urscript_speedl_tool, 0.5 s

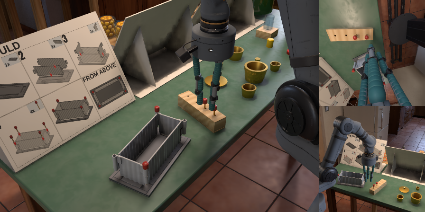R 117 498 720, 0 100 -1, 97 0 -23, 28. Base. Camera 614, -1 58 81, 100 2 0

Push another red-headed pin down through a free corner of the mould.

speedl(in_tool([0.073, 0.034, 0.028, 0.02, 0.00, 0.00]), a=5)
rq_move(198)
set_base([0.000, 0.000, 0.000])
